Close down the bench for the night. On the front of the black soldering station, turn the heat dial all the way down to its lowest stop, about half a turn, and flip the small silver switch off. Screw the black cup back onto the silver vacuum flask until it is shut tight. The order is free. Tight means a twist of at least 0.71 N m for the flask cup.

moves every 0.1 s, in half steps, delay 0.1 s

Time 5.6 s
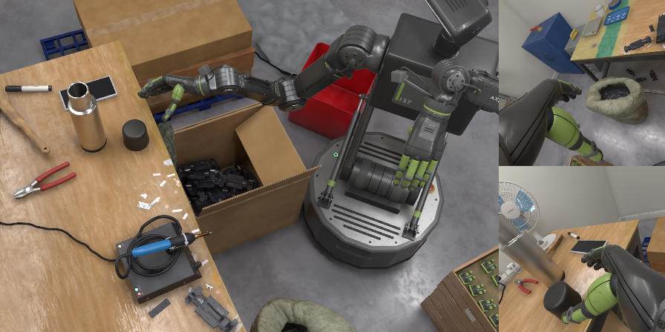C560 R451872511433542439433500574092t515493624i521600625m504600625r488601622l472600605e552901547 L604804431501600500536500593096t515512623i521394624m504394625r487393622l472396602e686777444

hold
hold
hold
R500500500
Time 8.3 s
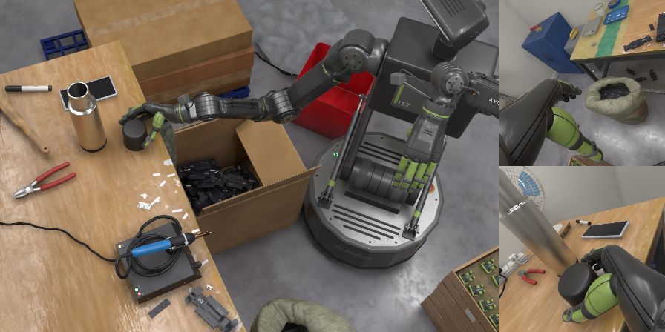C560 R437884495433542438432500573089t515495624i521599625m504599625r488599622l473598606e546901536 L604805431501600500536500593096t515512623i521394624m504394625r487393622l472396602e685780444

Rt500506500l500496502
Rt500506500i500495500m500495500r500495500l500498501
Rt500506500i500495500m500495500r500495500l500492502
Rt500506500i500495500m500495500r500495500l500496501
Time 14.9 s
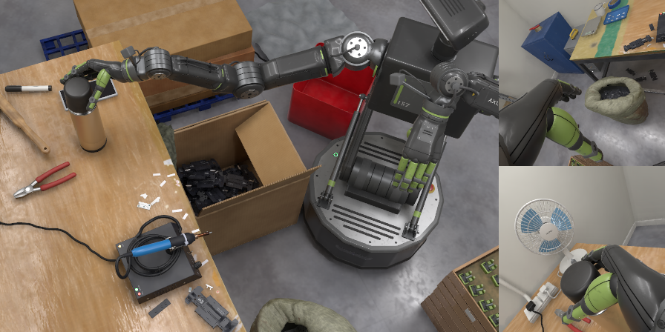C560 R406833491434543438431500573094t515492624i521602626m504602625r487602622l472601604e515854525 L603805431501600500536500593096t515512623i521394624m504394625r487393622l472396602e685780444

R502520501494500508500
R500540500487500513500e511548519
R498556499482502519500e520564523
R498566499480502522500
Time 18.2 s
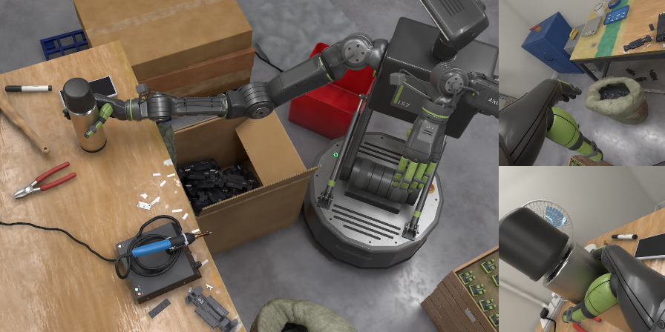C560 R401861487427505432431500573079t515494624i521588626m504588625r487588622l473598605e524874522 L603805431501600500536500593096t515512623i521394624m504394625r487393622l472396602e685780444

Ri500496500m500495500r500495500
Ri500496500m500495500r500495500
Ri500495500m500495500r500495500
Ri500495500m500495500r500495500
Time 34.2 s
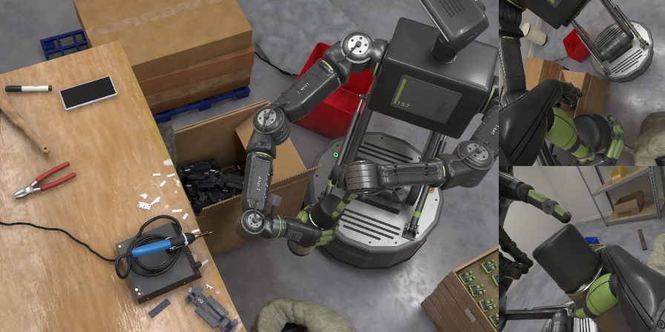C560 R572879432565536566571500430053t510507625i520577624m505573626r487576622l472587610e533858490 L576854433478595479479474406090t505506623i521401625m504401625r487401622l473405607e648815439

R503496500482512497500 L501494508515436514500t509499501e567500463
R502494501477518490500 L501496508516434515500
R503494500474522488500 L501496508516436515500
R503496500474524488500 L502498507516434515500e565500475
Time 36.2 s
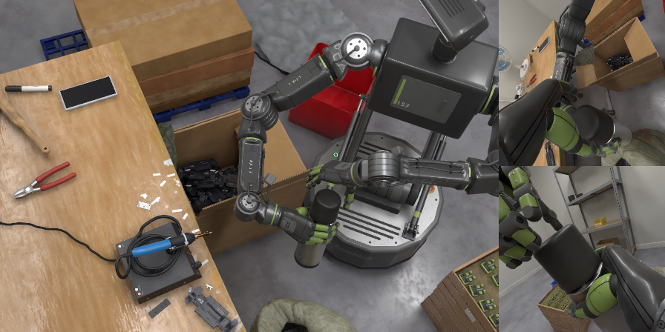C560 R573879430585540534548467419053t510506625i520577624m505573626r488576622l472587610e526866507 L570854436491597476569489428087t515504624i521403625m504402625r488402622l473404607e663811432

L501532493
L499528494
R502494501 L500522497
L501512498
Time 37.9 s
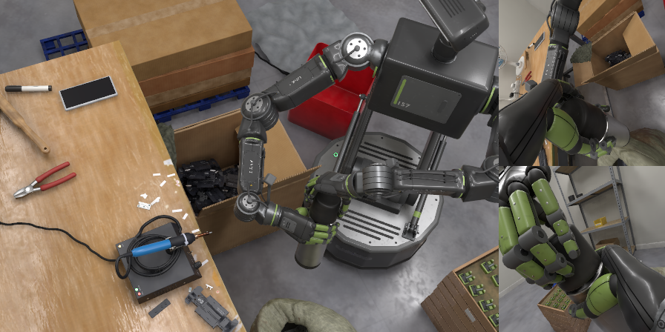C560 R574879430585540534548467419053t509506625i520577624m505573626r488576622l472587610e526866507 L569863434491597476569489428070t515497624i521412625m504413625r488413622l473418611e662815431

L503498502500502500500i500505500r500505500l499492498
R502494501499494504500 L504498501498514496500i501500500r500505500
R502494504499484507500 L506496499495538491500t500484500i500506500m500504500r500502500
R502496504499478507500 L506496499494550488500t501469498i500513499m500508500r500504500l500499500
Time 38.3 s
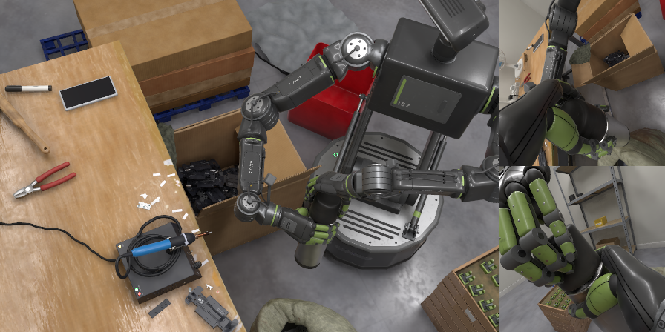C560 R574879430584540536550468419053t510506625i520577624m505572626r488576622l472587610e526866506 L569863434491597476565487425069t516498624i521416625m504412625r487418622l473412610e661816431

R502496501501480506500 L506498499496546489500t501458493i499521497m500511499r501505499
R502494501501486506500 L506498502498532493500t496461493i500522497
L506498505499516494500t489461492i500525496m502512498r501506499
Rt501533498r500495499 L505496506500508497500t485462492i501525496
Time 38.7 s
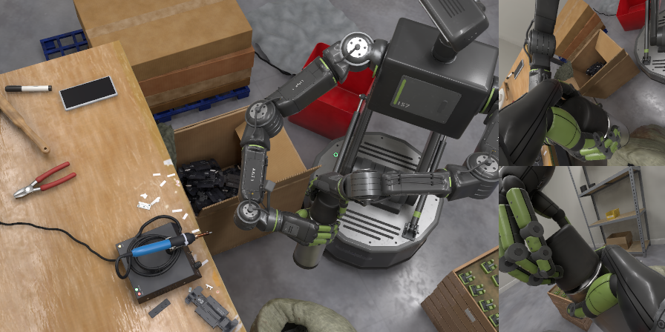C560 R573880431578542546560470426053t512506625i520577624m504572626r488575622l472587610e529864500 L569863433490597476539481410061t528491624i520415625m502415625r487421621l473411609e653819434

Lt483462491r501504500
Rt499533498 L505498504t482461491r502502500
R502496501499492504500 L505498504498510496500t481461491
R502496501499490504500 L506498502498522493500t480461491m503512498e472498519
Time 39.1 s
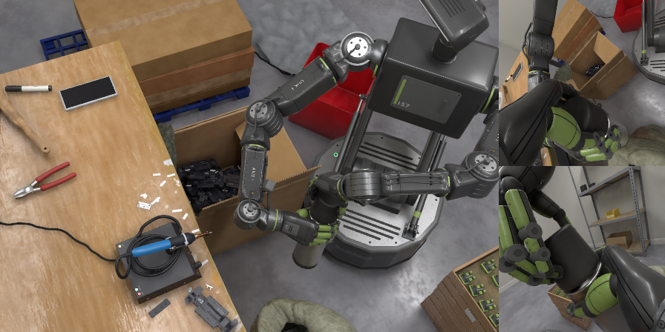C560 R573880431578542546560470425054t512506625i519577624m504572626r487575622l472587610e529864500 L569863433490597476538481409061t527492624i519416625m502415625r486422621l472411609e652819435

R500494503499488504500t499533497m501490497 L506498502498528493500t479461490i502525496r502503500
R502494504499488504500 L505496504498526493500t478461490
L508496503498520493500
Rt497532497 L506498505498514496500
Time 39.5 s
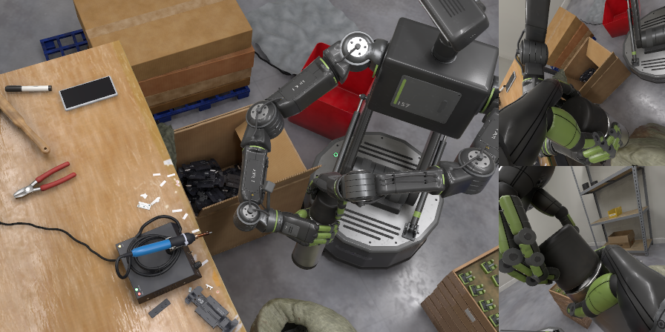C560 R573880431577543548562471427053t512507625i519578624m505572626r487575622l472587610e529863499 L569863433491597476526479406061t527492624i520416625m502415625r486421622l472411609e648819438

hold
hold
Lt487466494i501520498m502510499
Lt494488500i501508500m501504500r501501500
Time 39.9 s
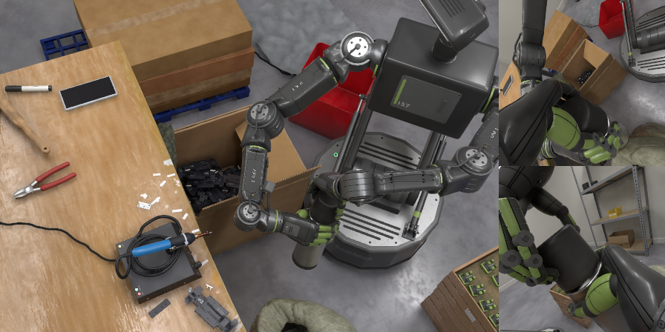C560 R573880431577543548562471427053t511507625i519578624m505572626r487576622l472587610e529863499 L569863433491597475524478405062t526492624i520416625m502415625r486421622l472411609e648819438

Rt496531497m500491497l501501500 Lt500501500i500499500m500499500r500499500l500499500
L506496502t499503500i500497500m500497500r500497500l500497499
Lt497505500i500495500m500495500r500494500l500495498
R502494501499494502500 Lt492516499i501485499m501485499r501484501l499488495
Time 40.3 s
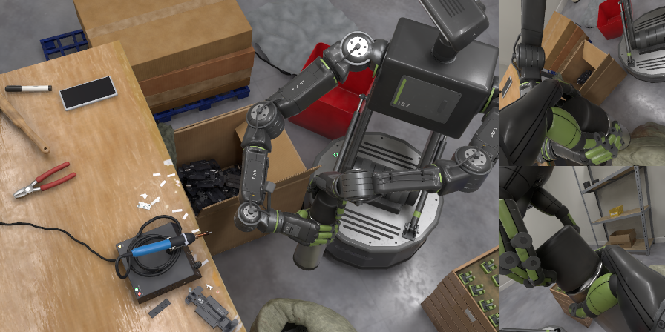C560 R573880431576543549563472428052t508507625i519578624m505572626r487576622l473588610e530863498 L569863433491597476522478405065t528493624i520413625m502413625r486419622l472410609e647819439

Rt502531498l500499500 Lt491520498i501483499m502478499r501470498l500490495
Lt492515498i501489499m502485499r501477498
Rt505531498l499498501 Lt494506499i501495499m501494500r501489498l500494497
Lt497500500r500501500
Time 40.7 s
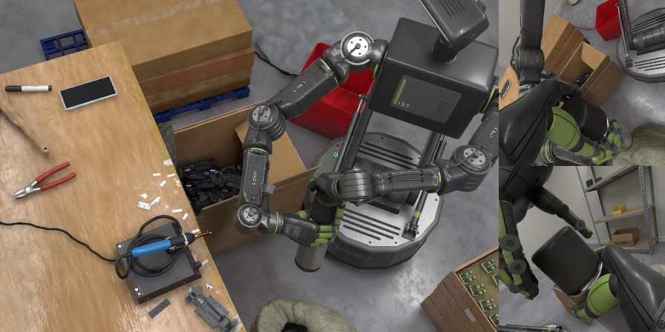C560 R573880431574543551565472429052t505507624i520577624m505572626r487577622l473588609e531863496 L570863433491597476520478405096t519513623i521396624m503392625r487392621l472400604e647819439

Rt506531498 Lm500501501r500502501
Lt499499500i500499500
Rt506531498l500499500
hold
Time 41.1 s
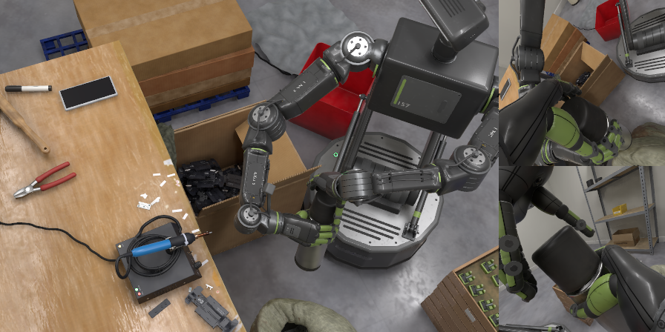C560 R573880431574543551565472429052t507507624i520577624m505572626r487576622l472588610e531863496 L570863433491597476520478405096t516512623i521394624m504393626r487393622l472396602e646819439

L503496502
L504488505
L505474509
L507454513
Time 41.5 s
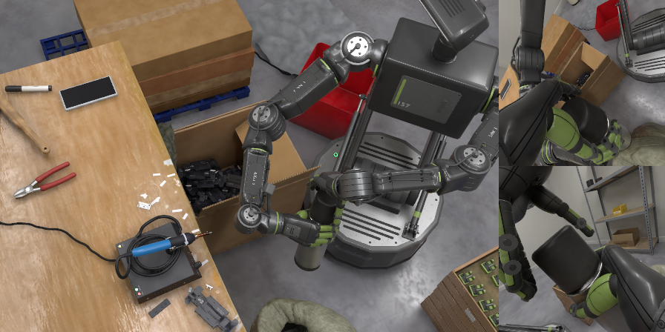C560 R573880431574543551565472429052t508507624i520577624m505572626r487576622l472587610e531863496 L570862433491597476520478405096t515512623i521394624m504393626r487393622l472396602e646818439

L512438517
R496492502497508500500 L521438516e512464504
R490488503497518498500 L531446509e522466497
R479480504496534495500 L544460502
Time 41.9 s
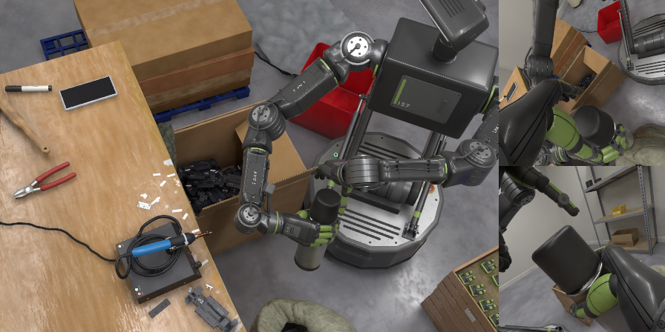C560 R573879431576543549563471428052t508507624i520577624m505572626r487576622l472587610e530863498 L572851436491597476520478405096t515512623i521394624m504393626r487393622l472396602e648812440

R472474504497550490500 L555472497
R464470505497564488500t506531498l500499500 L559480495
R462468506495572486500 L558482494
R461466508495576484500 L544488496
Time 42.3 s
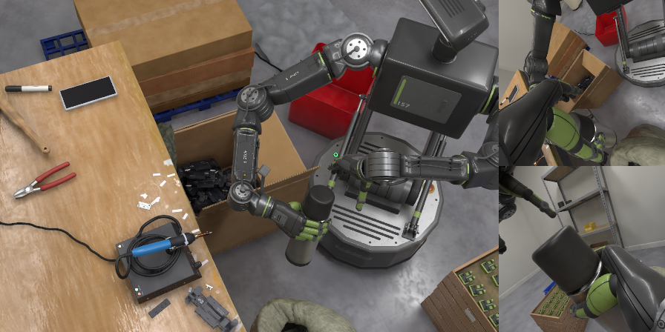C560 R567875431591537519532467411052t509507624i520577624m505572626r487576622l472587610e521865517 L582844435491597476520478405096t515512623i521394624m504393626r487393622l472396602e659808434

R464466507495576484500 L530492498e521492493
R467468507497574485500 L516494499
R471468505497574485500
R475470503497574485500
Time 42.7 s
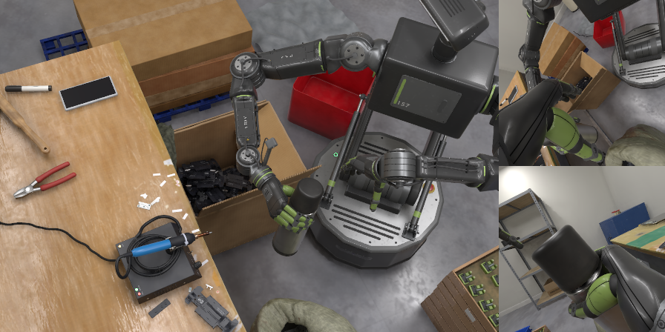C560 R559868430590524464474464410052t510507625i520577624m505572626r487576622l472586610e517863543 L589842434491597476520478405096t515512623i521394624m504393626r487393622l472396602e666807432

R475470503498574486500
R472470506498572486500e537564524
R467468510497568488500e536560503
R455466518496560489500e527546498
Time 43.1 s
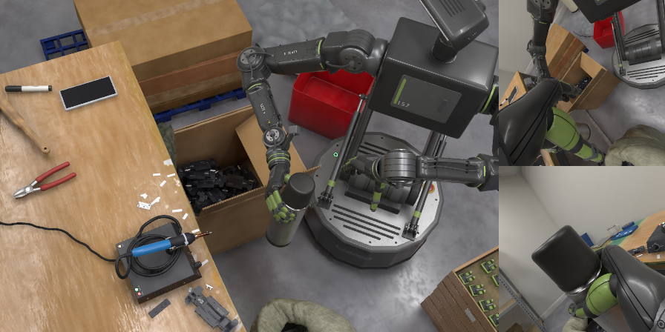C560 R551862429559515421426470439052t510507625i520577624m505572626r487576622l472586610e523874554 L589842434491597476520478405096t515512623i521394624m504393626r487393622l472396602e666807432

R442470529497550490500e516524505
R428468540499540494500e503496522
R418468547501532498500e492474537
R414470552500530500500e488464544
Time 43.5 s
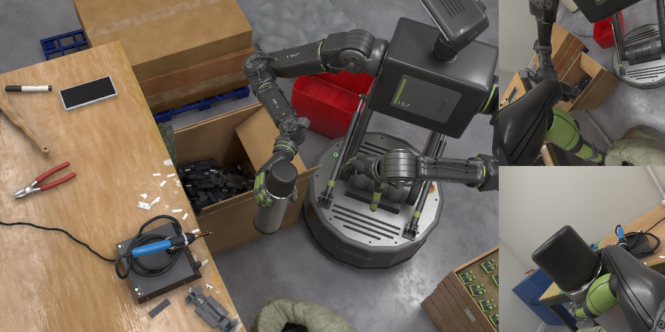C560 R536856434525511404407477473052t509507625i520577624m505572626r487576622l472586610e527879556 L589842434491597476520478405096t515512623i521394624m504393626r487393622l472396602e666807432

R419472549500528500500
R448478531500518500500
R481486511
hold
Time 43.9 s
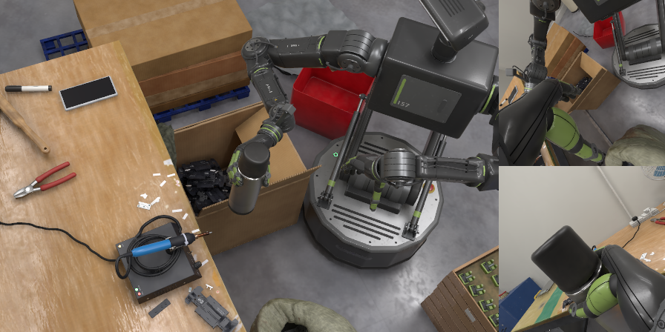C560 R519852444506511401403478491052t509507625i520577624m505572626r487576622l472586610e526873564 L589842435491597476520478405096t515512623i521394624m504393626r487393622l472396602e666807432

R503494500
R503496500502500501500
L503498502
R503494502
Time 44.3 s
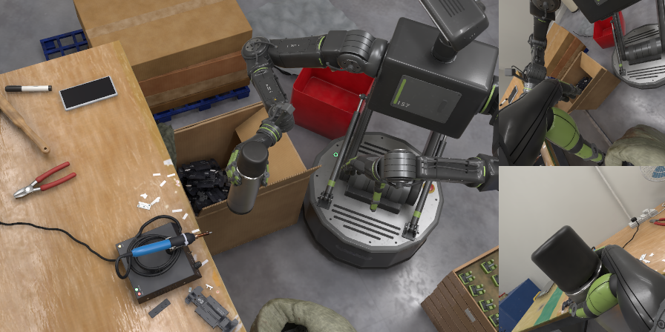C560 R518852444506511401403478491052t509507625i520577624m505572626r487576622l472586610e526873564 L589842434491597476520478405096t515512623i521394624m504393626r487393622l472396602e666807432

R503494502e514524498
Re531554489
R502496501503500500500e539564482
Re540562481
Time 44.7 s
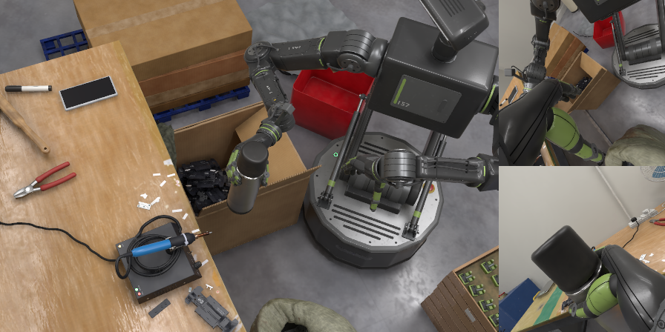C560 R518852444506511401403478491052t509507625i520577624m505572626r487576622l472586610e529879563 L589842434491597476520478405096t515512623i521394624m504393626r487393622l472396602e666807432

R503494502e544560476
R503494502e546558473
R503494502e548552471
Re549548467
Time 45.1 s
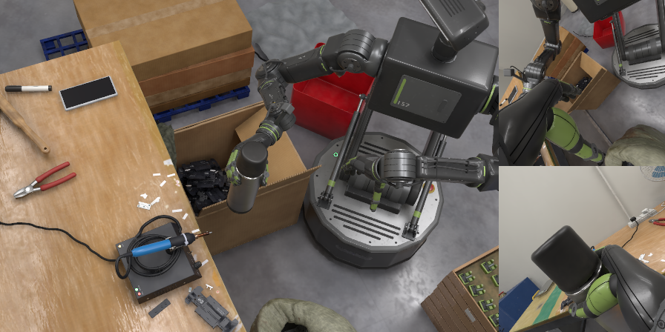C560 R518852444507512401403478491052t509507625i520577624m505572626r487576622l472586610e539893557 L589842434491597476520478405096t515512623i521394624m504393626r487393622l472396602e666807432

R503496502e551546464
R486492512500506500500e538532471
R450480532501518498500
R422474548501526498500
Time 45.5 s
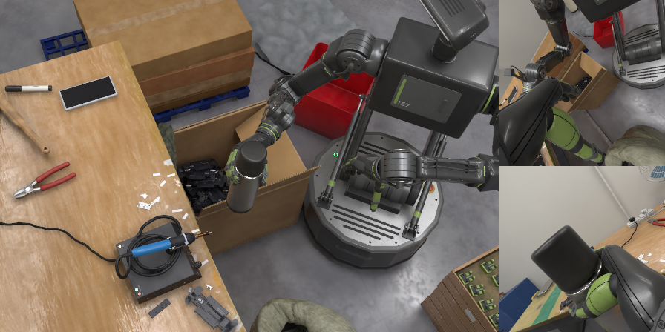C560 R517852445505512401403479493052t509507625i520577624m505572626r487576622l472586610e550902550 L589842434491597476520478405096t515512623i521394624m504393626r487393622l472396602e666807432

R413470554503528500500
R413472554504528498500t506531498i500479496l500499500e475484503
R413470554502528497500e472482501
R414470552501528498500e474482498
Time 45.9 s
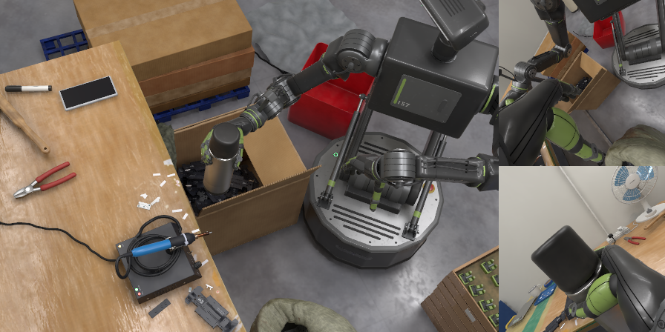C560 R497847456485514402403480512052t509507625i520577624m505572626r487576622l472586610e547900550 L589842434491597476520478405096t515512623i521394624m504393626r487393622l472396602e666807432

R414470552501530498500e473482492
R415472551502530497500e473480489
R414472552502530497500e470478490
R414470552501528498500e469474488
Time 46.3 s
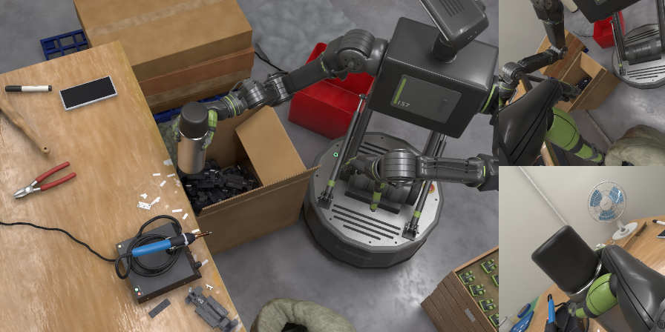C560 R476843467465515408407482533052t509507625i520577624m505572626r487576622l472585610e541896548 L589842434491597476520478405096t515512623i521394624m504393626r487393622l472396602e666807432

R415472551502528497500e468472485
R415470551504530498500e467468484
R414470552504530498500e467466484
R414472549502528497500e467464484
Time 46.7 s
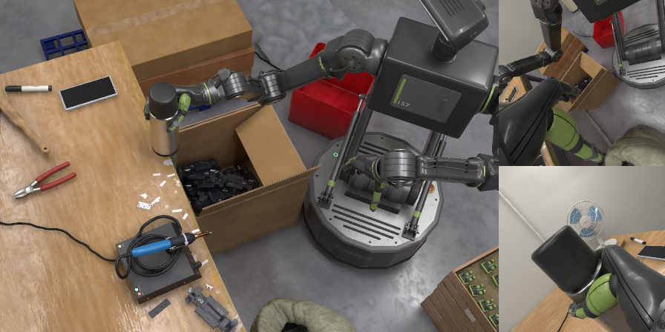C560 R456838479446517418416483552052t509507625i520577624m505572626r487576622l472585610e534890545 L589842434491597476520478405096t515512623i521394624m504393626r487393622l472396602e666807432

R413474547502528497500e465460483
R415480538501524498500e468460483
R414490527501518498500e471460482
R412502513501512498500e472458481
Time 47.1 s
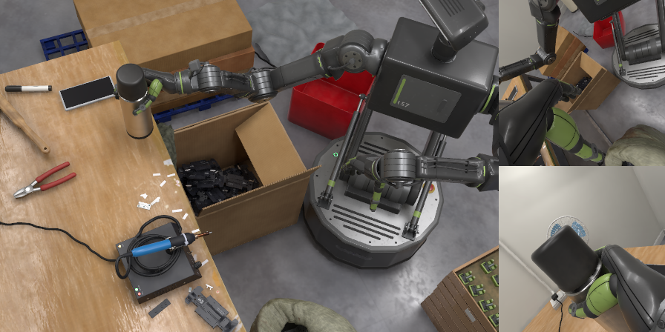C560 R435834489431519430427484567052t509507625i520577624m505572626r487576622l472585610e527882542 L589842434491597476520478405096t515512623i521394624m504393626r487393622l472396602e666807432

R414514499e476460479
R418522492e478460473
R422526490502502501500e480458467
R435526490e483460467
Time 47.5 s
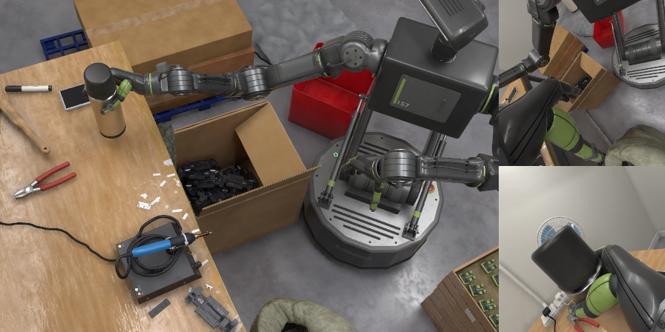C560 R414838489428520434431484570052t509507625i520577624m505572626r487576622l472585610e522873537 L589842434491597476520478405096t515512623i521394624m504393626r487393622l472396602e666807432

R453524492
R472520496
R491512498
R504504498
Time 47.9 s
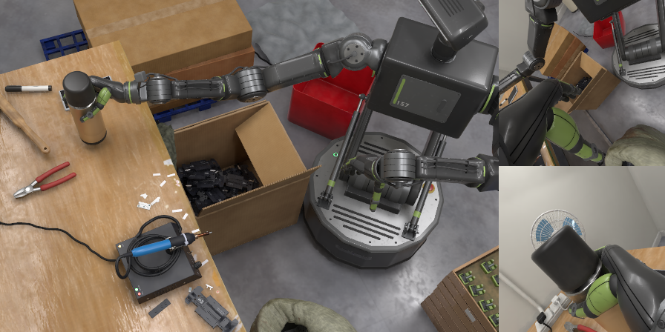C560 R402845488427520434431484571052t509507625i520577624m505572626r487576622l472585610e519867531 L589842434491597476520478405096t515512623i521394624m504393626r487393622l472396602e666807432

R506498499
R504494501501500498500
hold
R504492501
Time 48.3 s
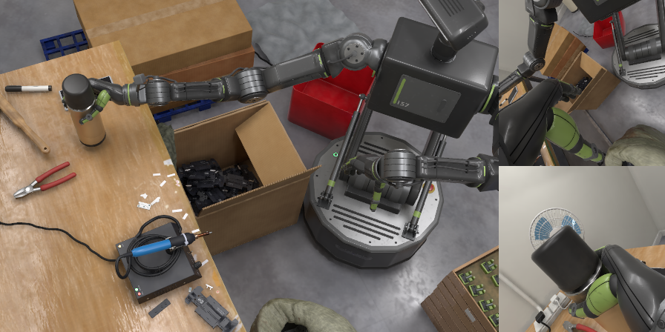C560 R402846487427520434431484571052t509507625i520577624m505572626r487576622l472585610e519868531 L589842434491597476520478405096t515512623i521394624m504393626r487393622l472396602e666807432

hold
hold
hold
hold
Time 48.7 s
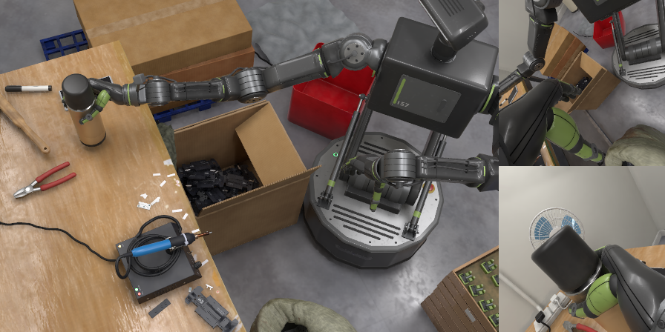C560 R402846487427520434431484571052t509507625i520577624m505572626r487576622l472585610e519867530 L589842434491597476520478405096t515512623i521394624m504393626r487393622l472396602e666807432

hold
hold
hold
hold
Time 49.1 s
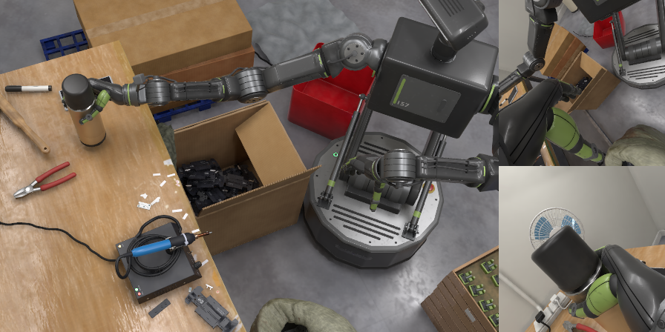C560 R402846487427520434431484571052t509507625i520577624m505572626r487576622l472585610e519867530 L589842434491597476520478405096t515512623i521394624m504393626r487393622l472396602e666807432

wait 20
R504498501498500499500
R504504501496500499500
R504512501494500501500
R504516501494500501500
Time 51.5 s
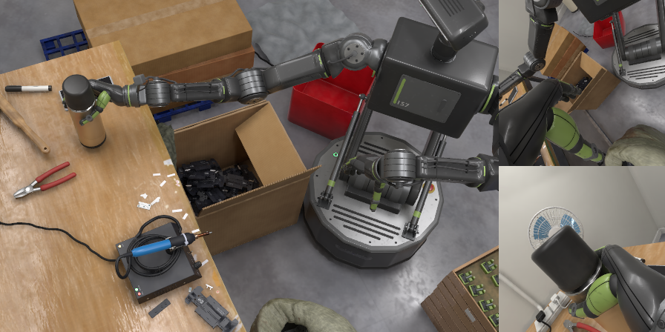C560 R402848487427519434431485571052t509507625i520577624m505572626r487576622l472585610e520868530 L589842434491597476520478405096t515512623i521394624m504393626r487393622l472396602e666807432

R504514501496500499500
R504506501
R504504501
R504500501
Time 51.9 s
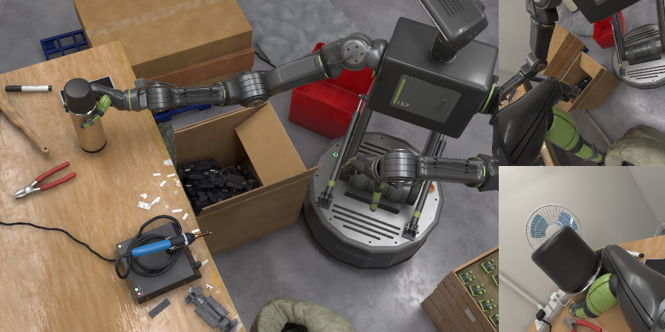C560 R402852487427516433431487571052t509507625i520577624m505572626r487576622l472585610e521871529 L589842434491597476520478405096t515512623i521394624m504393626r487393622l472396602e666807432

hold
hold
hold
R504496501500500500500t503522499i499486498m500494498r501496499
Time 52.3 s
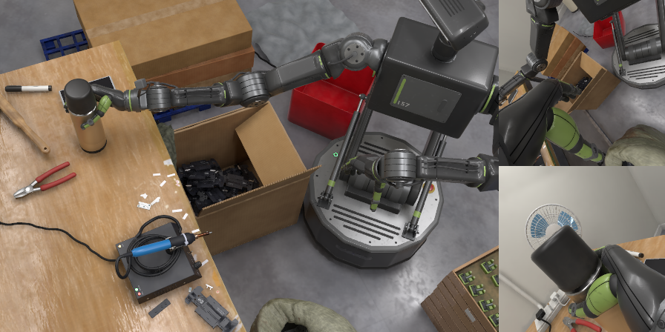C560 R402852487427517433431487571052t510507625i520577624m505572626r487576622l472585610e521870529 L589842434491597476520478405096t515512623i521394624m504393626r487393622l472396602e666807432

R504494501t501506501i500496500m500498500r500499500
R504492501t500499500i500501500m500501500r500501500l500501500
Rt500497500i500503500m500503500r500504500l500503500
Rt501496500i500505500m500506499r500507500
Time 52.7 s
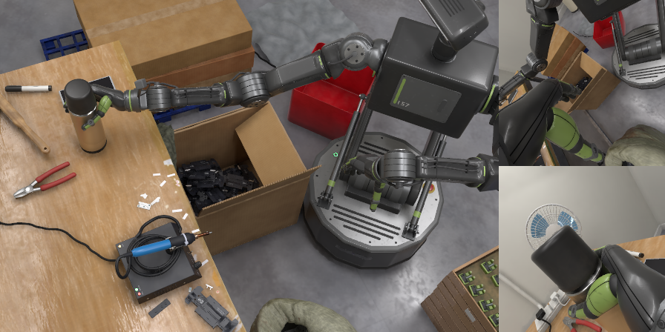C560 R402852487427517433431487571058t509503624i520580624m505574626r487578622l472587610e521871529 L589842434491597476520478405096t515512623i521394624m504393626r487393622l472396602e666807432

Rt504485499i501523501m500531498r500526499l500512495
Rt506482497i501526499m499535497r500525500l501512495
Rt506487497i501520498m499526498r500520499l500511495
Rt503497499i501506498m499508499
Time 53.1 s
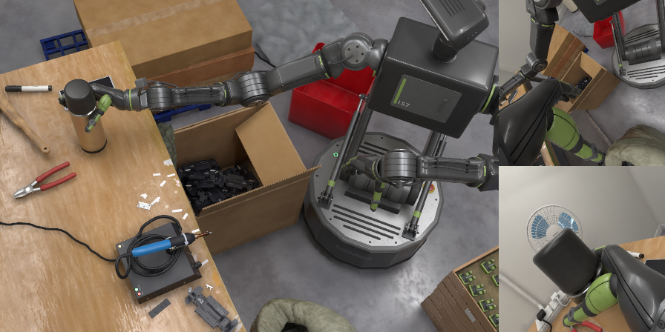C560 R402851487427516433431487572096t514488623i521603624m505605625r487602622l473597606e521870529 L589842434491597476520478405096t515512623i521394624m504393626r487393622l472396602e666807432

Ri500501501m499499501l499506497
R506498502
R509496505
R513496510
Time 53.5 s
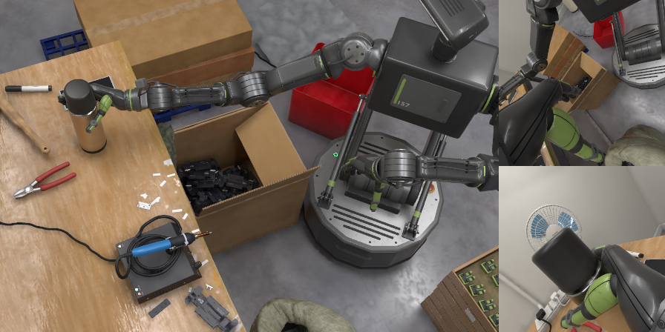C560 R403851487427517433431487571096t515487623i521606624m504607625r487607622l472603603e521871529 L589842434491597476520478405096t515512623i521394624m504393626r487393622l472396602e666807432

R517496513
R526496522
R535496533e512528547
R548494542
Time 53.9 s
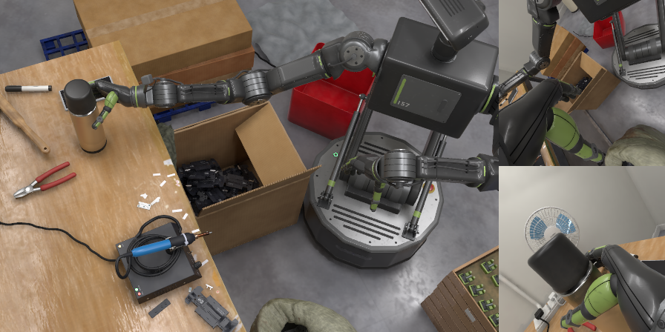C560 R407851491427517433431487572096t515487623i521606624m504607625r487607622l472604602e522874534 L589842434491597476520478405096t515512623i521394624m504393626r487393622l472396602e666807432

R559494548
R566494546
R569490541e532538553
R571488532e533532546
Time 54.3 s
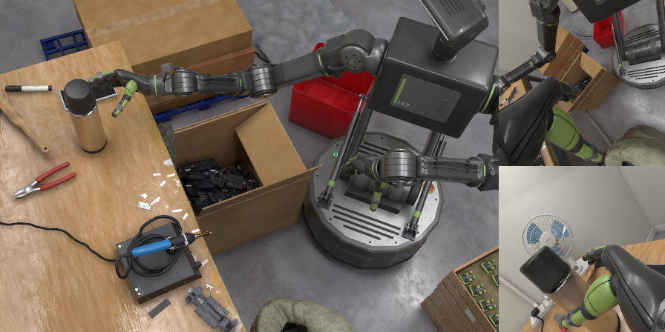C560 R420851501427517434432488572096t515487623i521606624m504607625r487607622l472604602e528883546 L589842434491597476520478405096t515512623i521394624m504393626r487393622l472396602e666807432

R570486524
R555488514
R535492507499498502500
R518494503
